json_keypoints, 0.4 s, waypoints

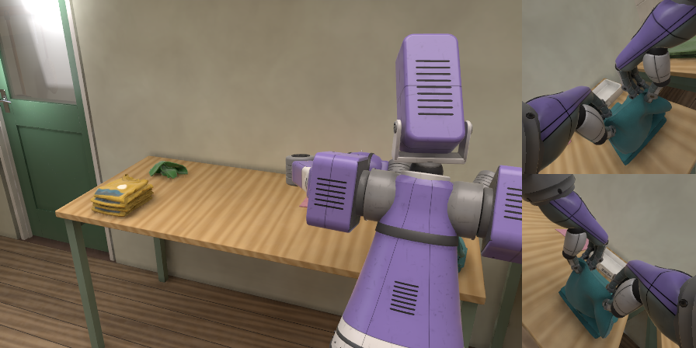R 424 -74 192, 8 12 -99, 94 31 11, 1, tips 16 43 122, 22 60 125, 4 59 125, -13 55 122. L 437 18 191, 9 -9 -99, -95 30 -11, 5, tips 16 -42 122, 22 -62 125, 4 -62 125, -13 -58 122. Base. Camera -906 -33 879, 84 37 -39, 40 -92 -1
{"right": {"points": [414.8, -88.7, 310.4, 414.0, -77.3, 190.4, 434.2, -70.7, 192.9], "thumb": [15.8, 43.2, 122.1], "index": [21.9, 60.2, 125.5], "middle": [4.1, 59.0, 124.6], "ring": [-12.6, 54.7, 121.6]}, "left": {"points": [425.9, 27.9, 309.9, 424.8, 21.5, 189.4, 448.6, 13.9, 192.2], "thumb": [16.5, -42.0, 121.9], "index": [21.8, -62.4, 125.2], "middle": [4.5, -61.9, 124.5], "ring": [-12.8, -58.4, 121.7]}, "base": [0.0, 0.0, 0.000]}

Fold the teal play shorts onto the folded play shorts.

{"right": {"points": [449.6, -86.6, 298.3, 449.5, -76.0, 178.3, 468.8, -69.8, 180.6], "thumb": [17.4, 55.4, 117.0], "index": [20.5, 48.7, 121.1], "middle": [4.5, 55.3, 123.0], "ring": [-12.6, 54.6, 121.6]}, "left": {"points": [456.9, 30.2, 295.6, 458.8, 23.9, 175.4, 477.7, 17.7, 177.7], "thumb": [17.2, -54.0, 116.9], "index": [20.8, -51.9, 121.8], "middle": [3.8, -58.2, 123.5], "ring": [-12.7, -58.4, 121.2]}, "base": [-0.2, -0.1, 0.000]}
